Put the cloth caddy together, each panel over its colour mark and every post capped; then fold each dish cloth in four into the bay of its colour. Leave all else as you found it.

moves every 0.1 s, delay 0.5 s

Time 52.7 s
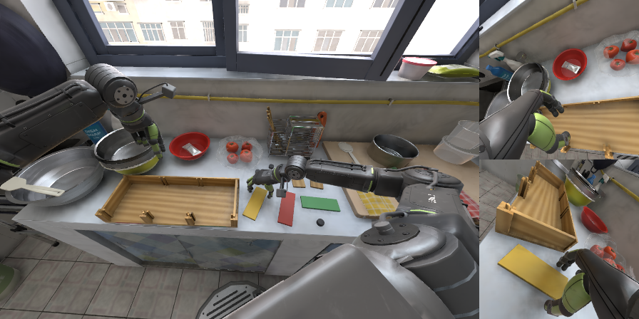C545 R521651342501600499410501543068t515505624i523589625m506588625r490540566l478539559e607582298 L435588339514595473540470413037t515479624i523428625m506427625r490460566l479461560e397548266 E475545

R500502499
R500503499
R500503498m500502501
hold
hold
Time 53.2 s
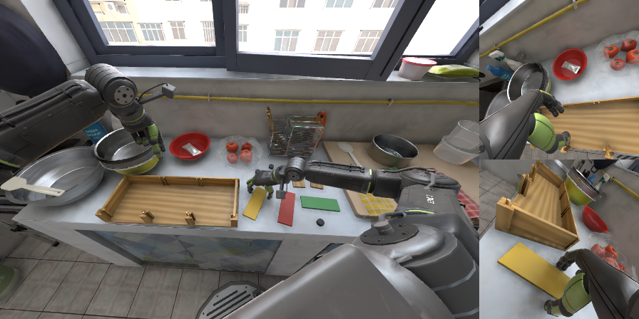C545 R521653343500600500410500543069t515505624i523589625m507587625r490540566l478539559e606582299 L435588339514595473540470413037t515479624i523428625m506427625r490460566l479461560e397548266 E475545

R500502498t500503500i500498500m500499500
R500501498t500508500i500495500m500497500r500500499l501500499
Rt501512500i500494500m500494500r500500497l501500497
Rt501512500i500494500
Rt500511500i500494500m500494500r500500497l501500497
Rt500510499i500494500m500494500r500500497l501501498
Rt500509499i500494500m500494500l501501498
Rt500509499i500494500r500500497l500500498
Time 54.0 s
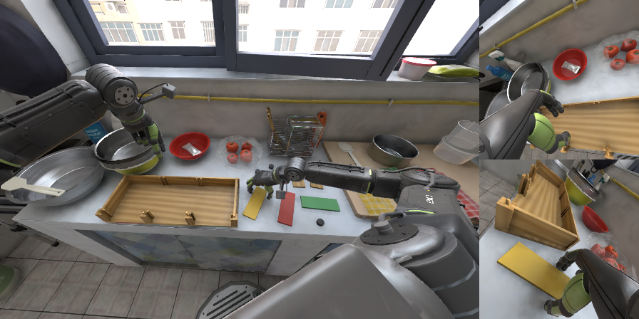C545 R521653343500600500410500543061t515509624i523585625m507586625r490540564l479539558e606583299 L436588339514595473540470413037t515479624i523428625m506427625r490460566l479461560e397548266 E475545

R500501498t501510499m500494499l500500498
Rr500501497l500500498
Rl500501498
hold
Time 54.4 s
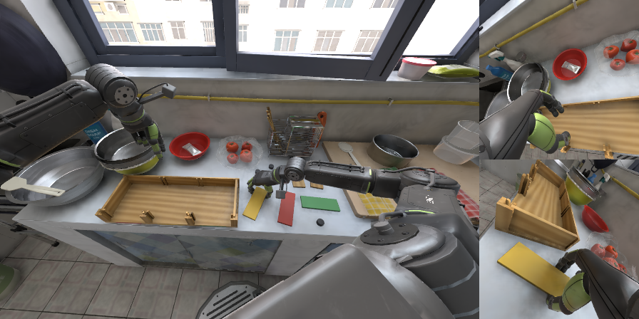C545 R521652343501600500410501543052t515514624i523581625m507581625r490540561l479540555e606583299 L435588339514595473540470413037t515479624i523428625m506427625r490460566l479461560e397548266 E475545

hold
R500501498500500500500r499501499l500501499
R500501498500500501500
hold
R500501498501500501500r500502499
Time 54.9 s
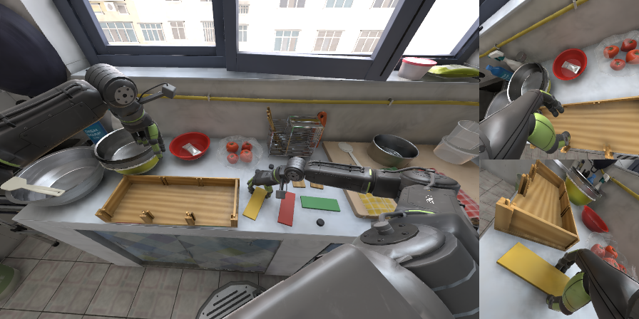C545 R521652343500600500410500543051t515514624i524580625m507580625r490541557l479541552e606583299 L435588339514595473540470413037t515479624i523428625m506427625r490460566l479461560e397548266 E475545

hold
hold
R500500498
R500498498
R500495498
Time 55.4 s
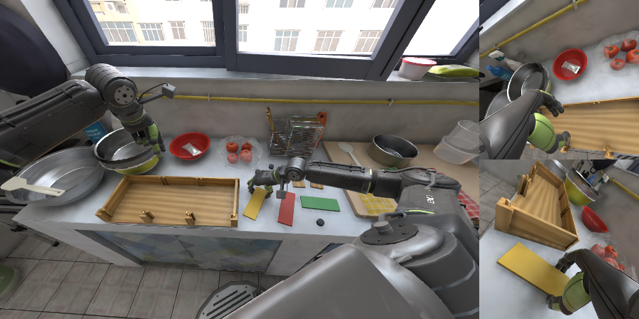C545 R521652343499600501410499543051t515514624i524580625m507580625r490543556l478542551e607582298 L435588339514595473540470413037t515479624i523428625m506427625r490460566l479461560e397548266 E475545

R500492498
R500490499
R500490499
R499491498
R499491498
R500493499
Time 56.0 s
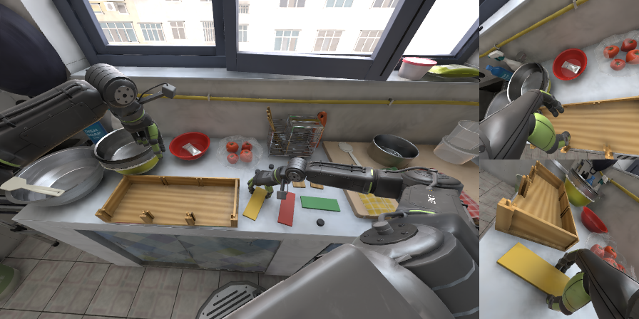C546 R521651342499600500410499543051t515514624i524580625m507580625r490543556l478542551e607581298 L436588339514595473540470413037t515479624i523428625m506427625r490460566l479461560e397548266 E475545

R500494500
hold
hold
hold
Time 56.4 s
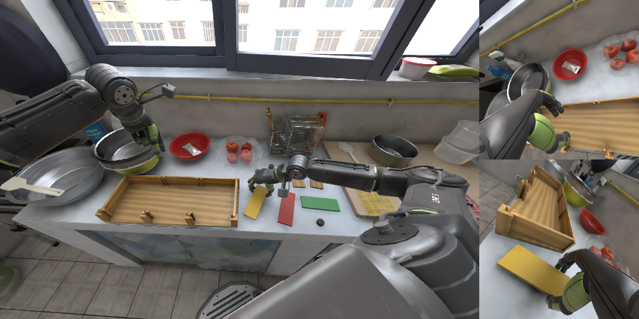C545 R521648342499600501410499543051t516514624i524580625m507580625r490543556l478542551e608580298 L435588339514595473540470413037t515479624i523428625m506427625r490460566l479461560e397548266 E475545

R500497498
R500495498500500501500
R500492499501501502500
R500489499501501502500
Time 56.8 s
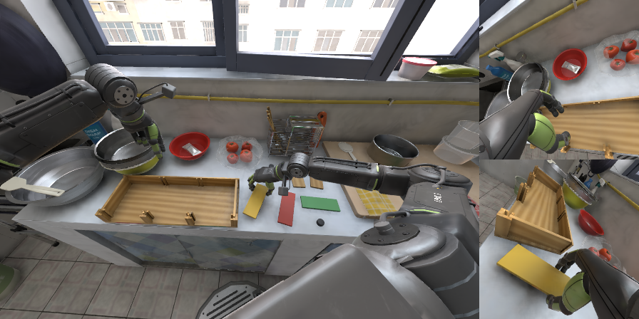C545 R521646342499600501410499543051t516514624i524580625m507580625r490543556l478542551e608579298 L435588339514595473540470413037t515479624i523428625m506427625r490460566l479461560e397548266 E475545

R500485498501501503500
R500482498502502504500
R499479498503503504500
R498477499503503505500
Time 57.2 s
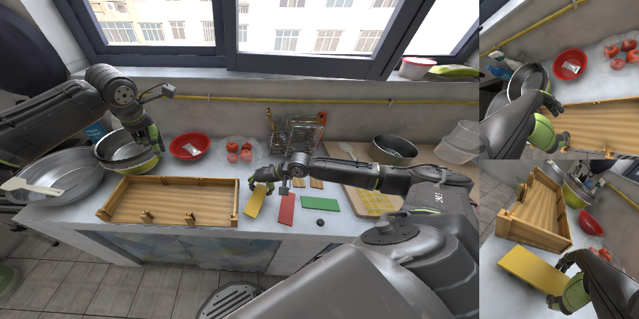C545 R521645342498600501410498543051t516514624i524580625m507580625r490543556l478542551e609578297 L435588339514595473540470413037t515479624i523428625m506427625r490460566l479461560e397548266 E475545

R497475499503503506500
R496476500504504507500
R494478500505504507500
R492480499505504507500
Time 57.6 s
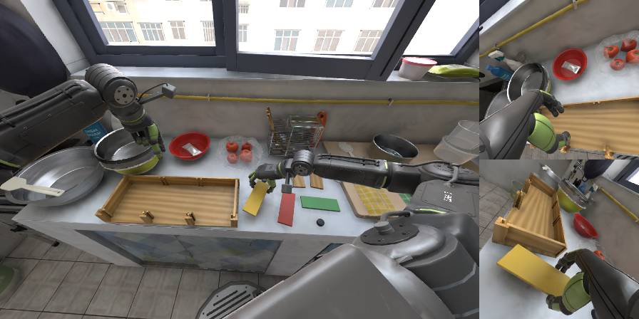C545 R521639342493600503411492545051t516514624i524580625m507580625r490543556l478542551e611573296 L435588339514595473540470413037t515479624i523428625m506427625r490460566l479461560e397548266 E475545

R489483499506505507500
R487486500506505508500
R484489500506505508500
R482491501506506508500
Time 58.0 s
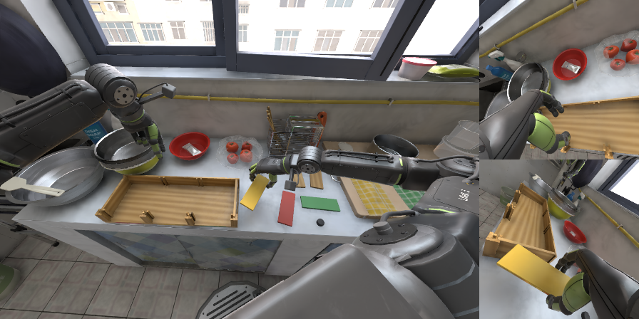C545 R519629343484598510415482549051t516514624i524580625m507580625r490543556l478542551e614567294 L435588339514595473540470413037t515479624i523428625m506427625r490460566l479461560e397548266 E475545

R481491501507506508500
R481491501508506508500
R481491502507506508500
R481491502507506509500
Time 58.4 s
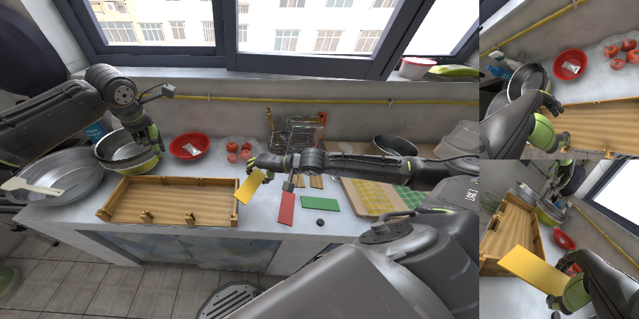C545 R513622344474594520422467553051t516514624i524580625m507580625r490543556l478542551e614568294 L435588339514595473540470413037t515479624i523428625m506427625r490460566l479461560e397548266 E475545

R481491501508506509500
R481492501508506508500e482538494
R480492501507506507500
R479493500507506508500
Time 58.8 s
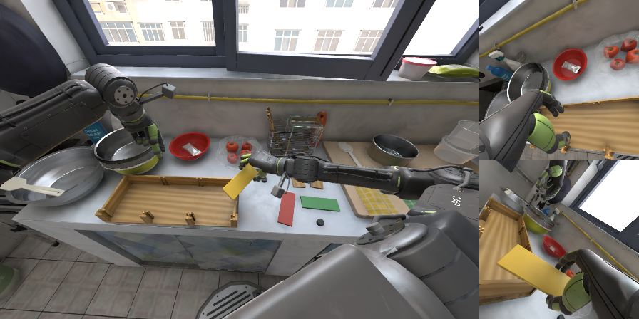C545 R506619345466589531431454555051t516514624i524580625m507580625r490543556l478542551e611580293 L435588339514595473540470413037t515479624i523428625m506427625r490460566l479461560e397548266 E475545

R478494498508506508500
R478494496508506507500
R477493495508506506500
R476494494509506506500
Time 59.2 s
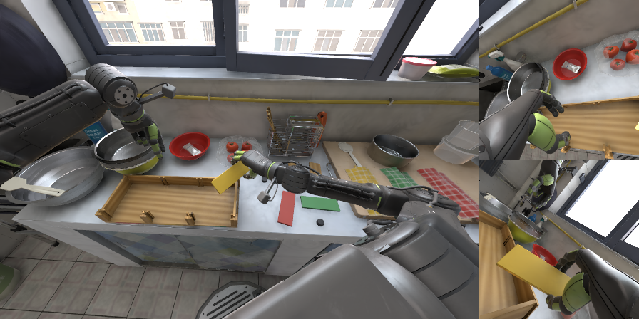C545 R496615347458579545444439556051t515514624i524580625m507580625r490543556l478542551e604597291 L435588339514595473540470413037t515479624i523428625m506427625r490460566l479461560e397548266 E475545

R475495492509506507500
R474496491509506507500e459531476
R473495491509506506500
R472495491510506506500
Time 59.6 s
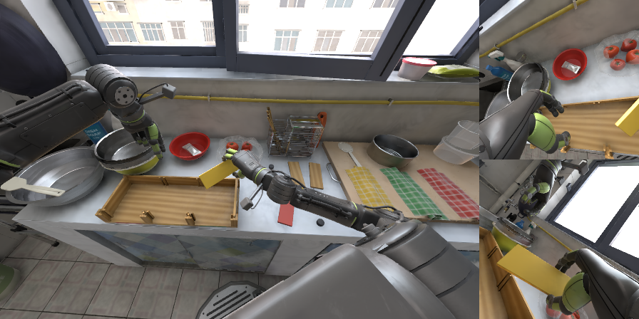C545 R488613347455570555455428553051t515514624i524580625m507580625r490543556l478542551e591614284 L436588339514595473540470413037t515479624i523428625m506427625r490460566l479461560e397548266 E475545

R473495491510506506500
R474496490509505505500e459514473
R474496491508505505500e466508485
R474496491507505504500e472504497
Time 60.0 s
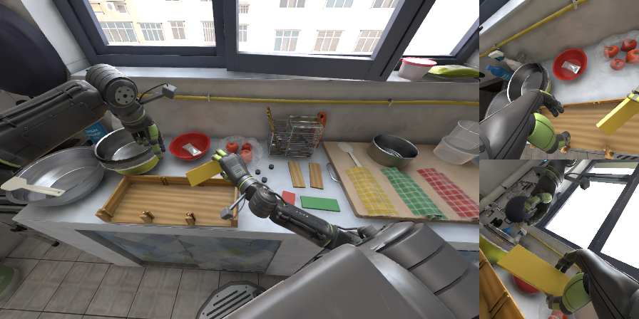C545 R477611344454557568467418547051t515514624i524580625m507580625r490543556l478542551e574628274 L436588339514595473540470413037t515479624i523428625m506427625r490460566l479461560e397548266 E475545

R475494492506504504500e478501506
R478493492506503504500e483499513
R481494492505502503500e487498516
R485495493503501502500e490497516
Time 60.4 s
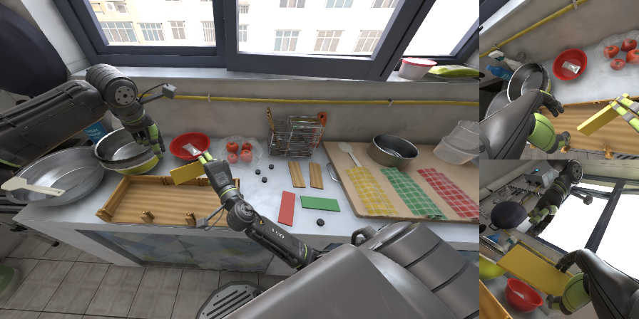C545 R466609341456544578477410538051t515514624i524580625m507580625r490543556l478542551e557635263 L436588339515595473540470413037t515479624i523428625m506427625r490460566l479461560e397548266 E475545

R488495495501501501500e491497514
R491495496501501500500e493498511
R494496497t502510499i499495499e496498509
R497497497e498498508
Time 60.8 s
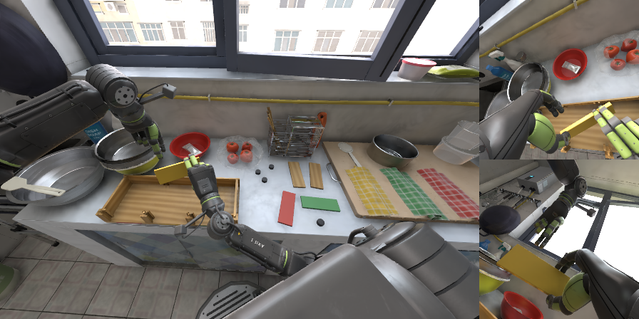C545 R455606338458533585485406530051t515514624i524580625m507580625r490543556l478542551e549635267 L436588339515595473540470413037t515479624i523428625m506427625r490460566l479461560e397548266 E475545

hold
hold
hold
hold
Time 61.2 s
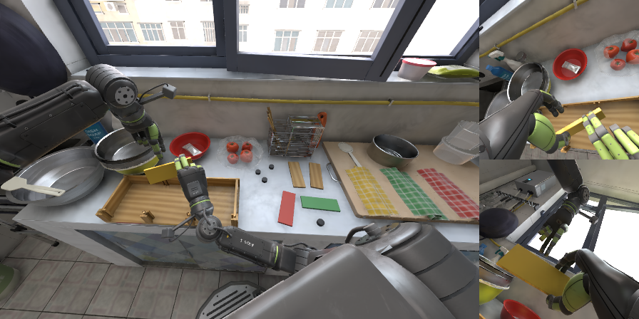C545 R450605336459532586486405528051t516514624i524580625m507580625r490543556l478542551e546634272 L436588339515595473540470413037t515479624i523428625m506427625r490460566l479461560e397548266 E475545

hold
R501499500
hold
Rt500510499i500495500
R501499499
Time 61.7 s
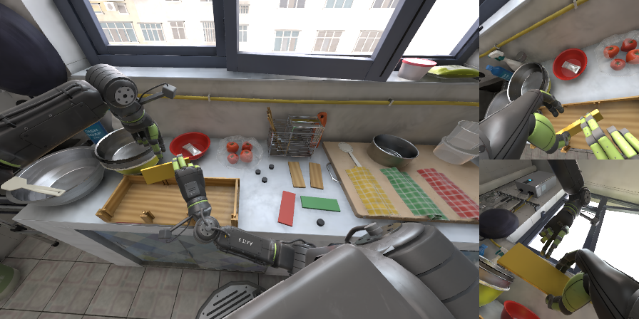C545 R450604336459532586486405528051t517514624i523580625m507580625r490543556l478542551e546633273 L436588339515595473540470413037t515479624i523428625m506427625r490460566l479461560e397548266 E475545

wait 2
L501501498
L501503497
L501507496500501501500t500495500i500502500m500502500r500500499
L501511495499502501500t500498500
L502513494499502501500t501493499i500504499m500503499l500500499e498504499
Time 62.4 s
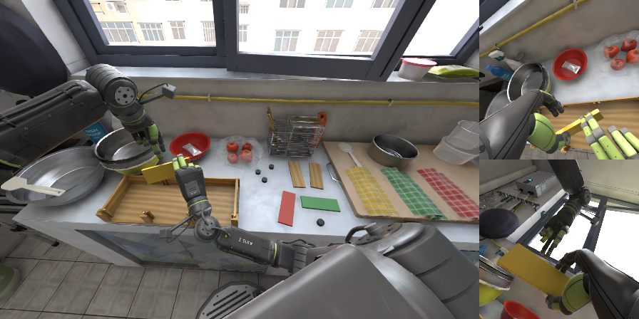C545 R450604336459532586486405528051t516514624i524580625m507580625r490543556l478542551e546633273 L436588339515595473540470413037t515479624i523428625m506427625r490460566l479461560e397548266 E475545

L502513494499502501500t500502500i501500500m500499500l499500500e498504499
L502513495t500497500i500501500m500501500l500500499e499505500
L503512495t500503501i500498501m500498501r500500501l500500501
L503510495t500496500i500501500m500502500r500499500l501500500
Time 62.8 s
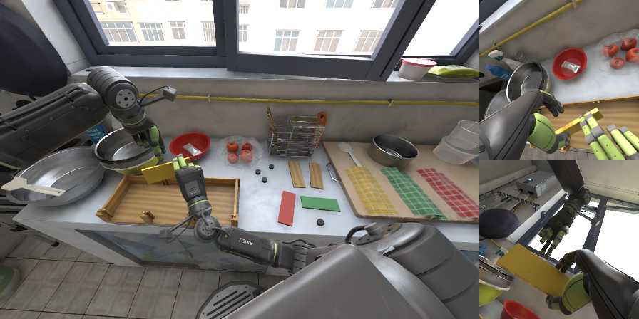C545 R450604336459532586486405528051t516514624i524580625m507580625r490543556l478542551e546633273 L436591338514595473539470413033t515477624i523429625m506428625r490460566l479461559e397549266 E475545

L502507496t500502500i500500501m500501500l500500501
L501505497t500501500i500501500m500501500
L501503498
Rt499510499 Lr500500501
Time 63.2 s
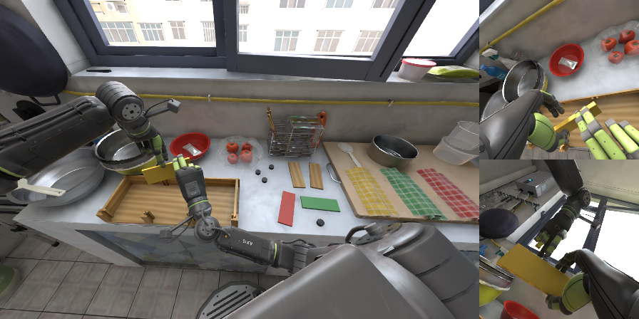C545 R450605336459532586486405528051t516514624i524580625m507580625r490543556l478542551e546633273 L437597336512595471537469413030t515475624i524430625m506429625r490460566l479461559e395551265 E475545

hold
hold
Lt500496500i500505500m500504500
hold
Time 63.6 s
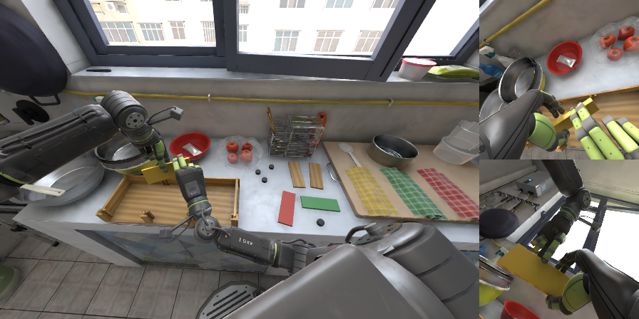C545 R450605336459532586486405528051t516514624i524580625m507580625r490543556l478542551e546633273 L437600334512595471537469413030t515476624i524430626m506430625r490459566l478461560e395553265 E475545

Lt500496500i500506500m500504500
Lt500497500i500506500m500504500
Lt500497500i500506500m500504500
Rt502510499 Lt500497500i500506500m500504500
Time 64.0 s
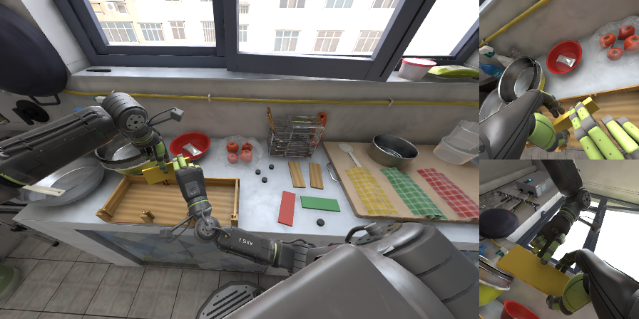C545 R450605336459532586486405528051t515514624i524580625m507580625r490543556l478542551e546633273 L437601334512595471537469413030t515476624i524431625m506430625r490459566l478461560e395553265 E475545

Lt500496500i500506500m500504500
Li500506499m500504500
Lt500496500i500503499m500504500
Lt500496500i500500499m500505500
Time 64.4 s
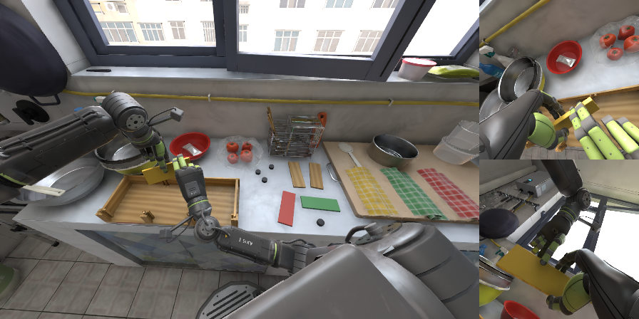C545 R450605336459532586486405528051t515514624i524580625m507580625r490543556l478542551e546633273 L437601334512595471537469413019t515471624i524439626m506436625r490459566l478461560e395553265 E475545

Lt500501500m500505500
Li499501500m500505500
Lt500495498i499502499m500501499r500500499
Lt501483495i498507498m499505497r500500497l501500498
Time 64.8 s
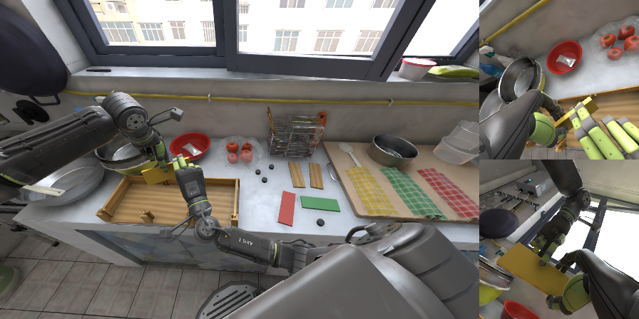C545 R450605336459532586486405528051t516514624i524580625m507580625r490543556l478542551e546633273 L437601334512595471537469413009t515467624i524445626m506441625r490459566l478461560e395553265 E475545

Lt502474490i498511495m499510494
Lt503473489i497513494m499513493r500500497l501500497
Lt503475489i497514494r500500497l501500497
Lr500500497
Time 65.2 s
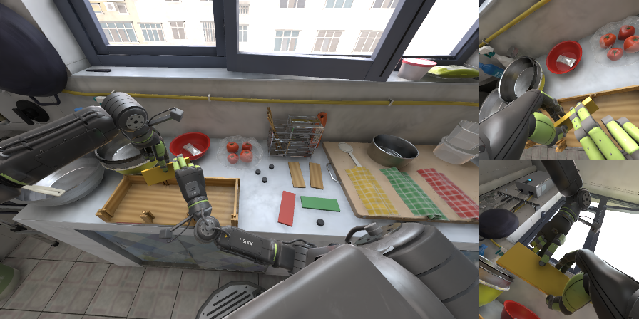C545 R450605336459532586486405528051t516514624i524580625m507580625r490543556l478542551e546633273 L437601334512595471537469413007t515467624i524444625m506446625r490459566l478461560e395553265 E475545

Lr500500497l500500498
Rt500505500i500498500m500498500 Lr500500497l500500498
Rt500501500i500499500m500499500
Rt500498500i500502500m500502500 Lr500499497l500499498
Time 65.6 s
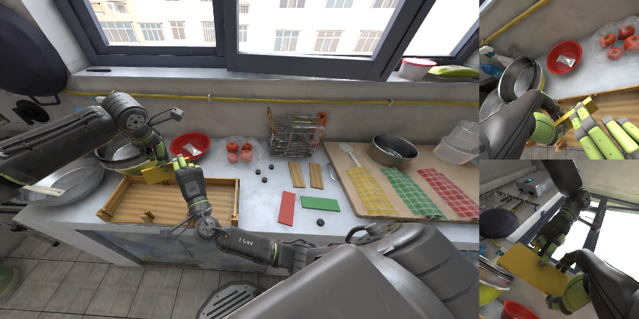C545 R450605336459532586486405528051t516514624i524580625m507580625r490543556l478542551e546633273 L437601334512595471537469413003t515463624i523445625m506445625r490459563l479461557e395553265 E475545

Rt500496500i500504500m500504500
Rt500490500i500511500m500511500r500499502l500499501
Rt500486500i500513500m500513500r500496504l501497503 Lr499499499l500499499
Rt499490500r500499505l501498505
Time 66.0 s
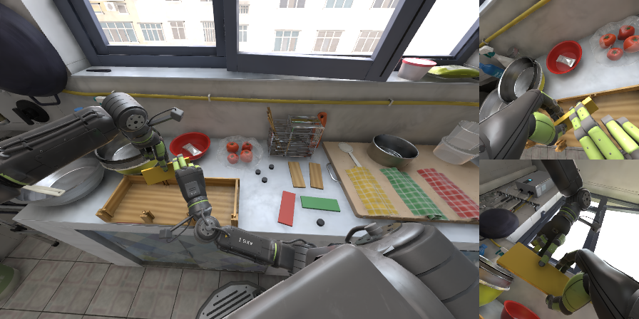C545 R450605336459532586486405529052t516513624i524580625m507580625r490543556l478542551e546633273 L437601334512595471537469412003t515463624i523445625m506445625r491460559l479461554e395553265 E475545

Rr500499503
Rr500501504l500500502 Lr500499499l500499499
Rr500501503l500501503
Rr500501503l500500504
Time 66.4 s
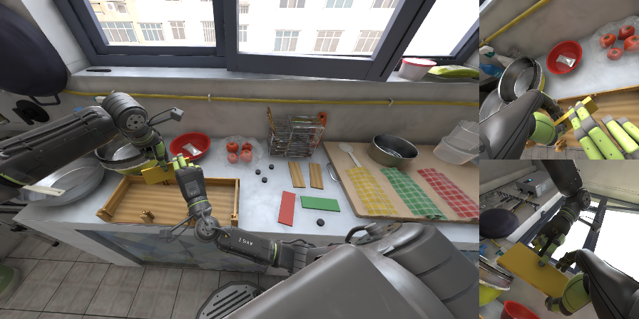C545 R450605336459532586486405528067t516506625i524588626m507588625r490542557l478541551e546633273 L437601334512595471537469413003t515463623i523445625m506445625r491459557l479460552e395553265 E475545

Rr500500502l500500502
Rl500500501
Rr500499501
hold
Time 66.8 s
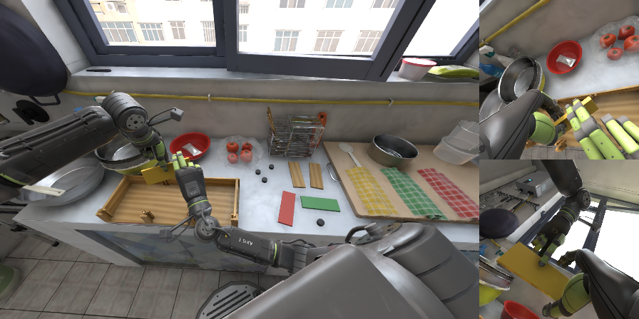C545 R450605336459532586486405528081t515499625i524595625m507595625r490541562l479539556e546633273 L437601334512595471537469413003t515463623i523445625m506445625r490458556l478459551e395553265 E475545

R502499499r500499501
R503499498
R506498497
R510496497
R514495497499500500500e512499503 Lt502476490
R517495498498500499500e516498506
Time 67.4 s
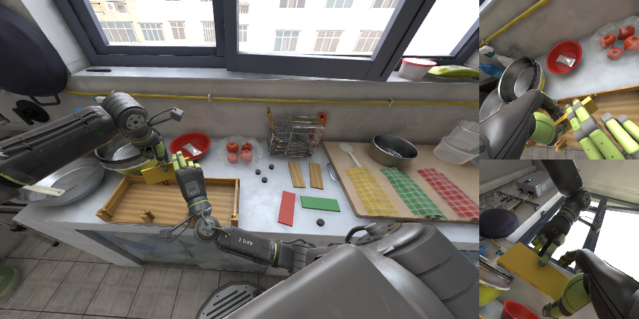C545 R450605336459532586486405528081t515499625i524595625m507595625r490541565l478539559e546633273 L437601334512595471537469413003t515463623i523445625m506445625r490457556l478458551e395553265 E475545

R520497502495500498500e517498504
R521500506493500497500
R520501509490500495500
R521502512488500494500
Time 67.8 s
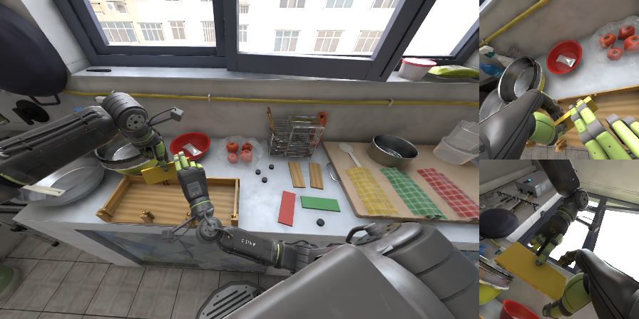C545 R453604335459532586486405529081t515499625i524595625m507595625r490540566l478539559e550633273 L437601334512595471537469413003t515463623i523445625m506445625r490457556l478458551e395553265 E475545

R521503513487500494500
R520504512486499493500
R518504510486498493500 L500499498500501500500
R516504508487497493500 L500500497501502500500
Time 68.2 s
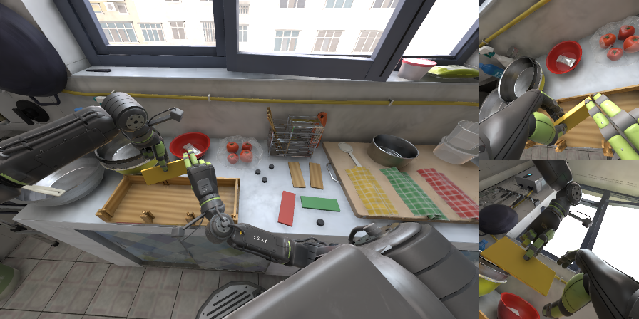C545 R461604337460541582482409537081t515499625i524595625m507595625r490540566l478539559e557632274 L437601334512595471537469413003t515463624i523445625m506445625r490457556l478458551e395553265 E475545

R516504507487496492500t500501500m499500500e516486524 L499502494502503500500
R516503506487496492500e517484526 L498504490503504500500
R515503505487496492500 L498506486505506501500
R515504505487496492500 L498508482506508501500
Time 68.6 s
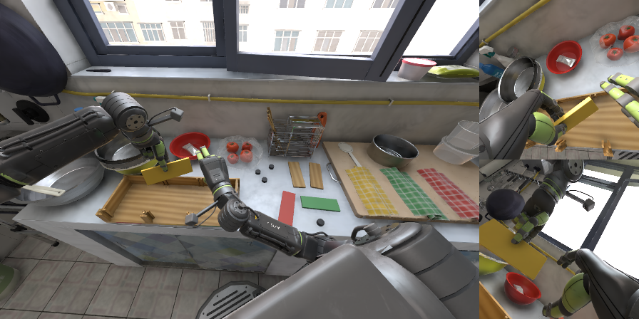C545 R470607342465560572473420554082t515499625i524595625m507595625r490540566l478539559e563629280 L437601334512595471537469412003t515463624i523445625m506445625r490457556l478458551e395553264 E475545

R515504506487495492500i500499500m500499500 L498509480507509501500
R515505507487495492500 L497510479507510501500
R516506507487496492500t500503500i500498500m500498500 L496510479507511502500
R516506506487496493500t500501500i500499500m500499500 L496511479508511502500
